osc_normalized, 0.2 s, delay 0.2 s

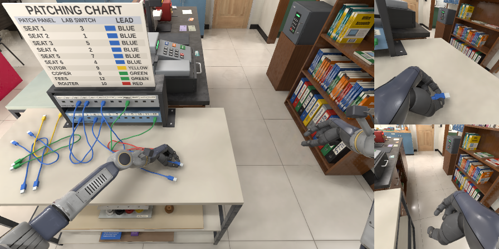R 459 -371 1058, 28 45 -85, 85 -53 0, 15, tips 15 25 124, 15 68 125, 6 43 74, -10 40 66, -22 39 59. L 507 45 835, -16 -69 -71, -97 23 0, 1, tips 16 -35 124, 17 -57 126, 6 -43 72, -10 -40 63, -21 -39 57. Base. Head 0 47. Camera 113 -1 1493, 68 0 -73, 0 -100 0

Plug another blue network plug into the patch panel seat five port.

[0.000, 0.000, 0.000, 0.000, 0.000, 0.000, 0.69, 0.000, 0.000, 0.000, 0.000, 0.000, 0.000, 0.000, 0.000, 0.000, 0.000, 0.000, 0.000, 0.000, 0.000, 0.000, 0.001, 0.001, 0.020, 0.000, 0.000, 0.000, 1.00, -0.001, 0.027, 0.012, -0.004, -0.025, 0.012, 0.000, 0.000, -0.018, 0.000, 0.000, -0.011, -0.004, -0.001, -0.009, 0.000, 0.000, 0.000, 0.000, 0.000]
